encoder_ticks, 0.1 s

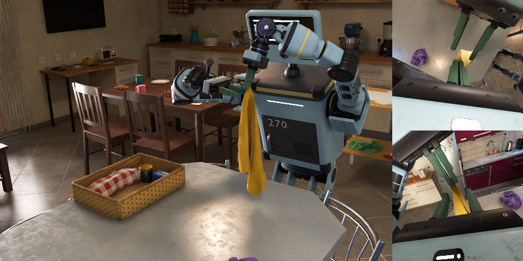R joints 114 37 -67 93 136 -42 -37, 522 -4 1324, 10 98 -15, 100 -10 0, 40. L joints 152 12 -92 65 116 -95 -27, 518 32 1352, 29 -17 -94, -95 -14 -27, 2. Torso joints 456. Base. Camera 1782 793 1685, -74 -59 -32, -61 79 -3
3347,2465,1284,3105,3590,1566,1627,40,3779,2184,1004,2782,3369,963,1746,2,456,0,0,2048

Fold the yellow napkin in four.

3358,2427,1266,3091,3574,1594,1641,40,3780,2183,1005,2781,3370,962,1745,0,456,0,0,2048
